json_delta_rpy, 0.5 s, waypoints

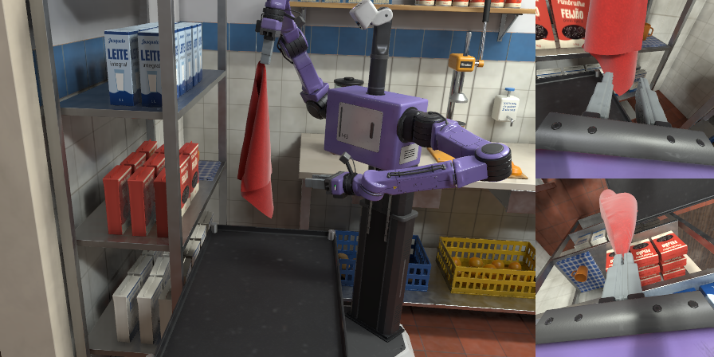R 493 -99 1459, 14 -6 -99, 77 63 7, 2. L 435 79 1095, 24 -96 -17, -97 -24 0, 33. Camera 1513 1101 1651, -61 -71 -35, -76 65 3

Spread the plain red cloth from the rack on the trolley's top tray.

{"right": {"position": {"x": 5.9, "y": -2.3, "z": 2.0}, "rotation": {"roll": -18.4, "pitch": -12.6, "yaw": 3.0}, "grip": 0.05}, "left": {"position": {"x": 0.8, "y": 0.8, "z": -0.6}}}
